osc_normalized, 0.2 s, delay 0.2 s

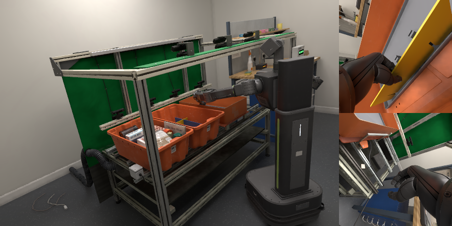R 558 -288 235, 27 -28 -92, 79 61 5, 18, tips 13 24 104, 20 55 105, 5 55 105, -9 34 56, -18 33 50. L 671 372 64, 27 23 -94, -49 87 7, 1, tips 13 -31 105, 21 -44 106, 5 -44 106, -8 -34 55, -18 -33 50. Base. Camera -1278 964 745, 94 -13 -32, -19 -97 -14

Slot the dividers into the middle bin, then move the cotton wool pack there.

[0.000, 0.000, 0.000, 0.000, 0.000, 0.000, 0.54, 0.000, 0.000, 0.000, 0.000, 0.000, 0.000, 0.000, 0.000, 0.000, 0.000, 0.000, 0.000, 0.000, 0.000, 0.000, -0.002, -0.001, 0.143, -0.011, -0.007, 0.000, 1.00, 0.000, -0.007, -0.004, 0.000, 0.000, 0.000, 0.000, 0.000, 0.000, 0.000, 0.000, -0.008, 0.006, 0.000, -0.006, 0.000, 0.000, 0.000]
